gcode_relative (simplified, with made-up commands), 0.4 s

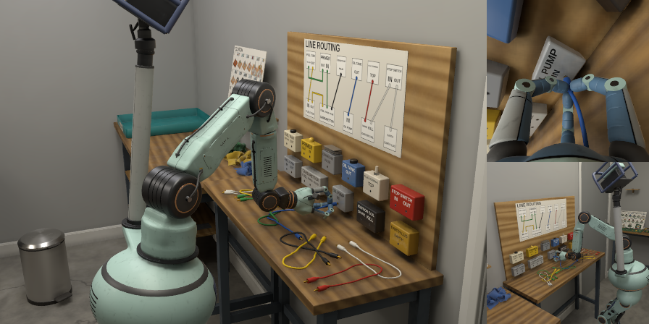R 562 189 47, 97 0 -25, -25 0 -97, 8, tips 0 -8 133, 11 6 132, -13 8 133. Base. Camera -278 -1259 714, 32 90 -29, 94 -35 -2

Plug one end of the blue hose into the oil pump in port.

G91 G1 X0.0 Y0.0 Z0.0 A0.0 B0.0 C0.0 S0.0
M100 (thumb) 0.0 6.4 -6.7
M100 (index) -13.6 -7.3 -9.1
M100 (middle) 13.5 -7.2 -9.0
